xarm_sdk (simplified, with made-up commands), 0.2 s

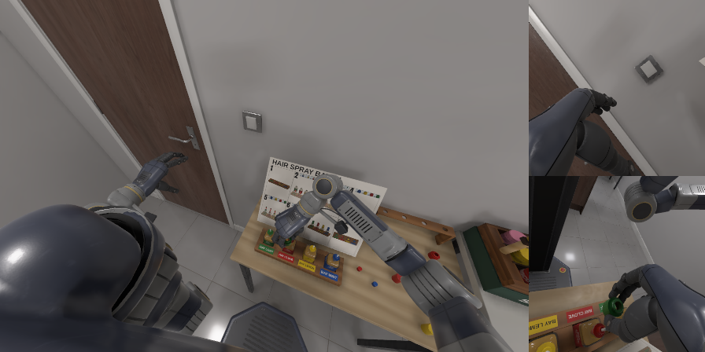R 354 53 150, -1 0 -100, -75 66 0, 23, tips 16 29 124, 24 66 125, 6 67 125, -10 43 56, -22 41 51. L 365 453 292, 71 1 -71, -71 -1 -71, 96, tips 15 12 123, 21 -106 124, 4 -106 125, -13 -107 122, -28 -104 102. Base. Camera 106 32 731, 62 26 -74, 39 -92 0
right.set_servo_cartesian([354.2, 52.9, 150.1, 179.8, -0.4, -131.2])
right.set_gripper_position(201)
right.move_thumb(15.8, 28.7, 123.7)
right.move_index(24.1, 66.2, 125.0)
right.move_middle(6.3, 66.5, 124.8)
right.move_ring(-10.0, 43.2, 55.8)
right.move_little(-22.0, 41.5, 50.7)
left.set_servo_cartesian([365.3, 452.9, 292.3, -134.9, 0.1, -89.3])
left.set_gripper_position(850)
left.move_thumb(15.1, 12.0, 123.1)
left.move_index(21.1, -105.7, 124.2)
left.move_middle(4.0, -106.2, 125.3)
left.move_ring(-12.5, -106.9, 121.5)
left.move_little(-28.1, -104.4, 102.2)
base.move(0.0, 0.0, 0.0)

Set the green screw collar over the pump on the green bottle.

right.set_servo_cartesian([369.6, 96.9, 147.1, 179.8, 0.1, -127.0])
right.set_gripper_position(72)
right.move_thumb(17.0, 39.8, 120.6)
right.move_index(22.3, 60.8, 123.1)
right.move_middle(6.2, 60.8, 122.5)
right.move_ring(-10.3, 42.6, 56.0)
right.move_little(-21.7, 41.5, 50.6)
left.set_servo_cartesian([365.0, 453.3, 292.2, -134.9, 0.1, -89.4])
base.move(-0.1, -0.1, 0.0)
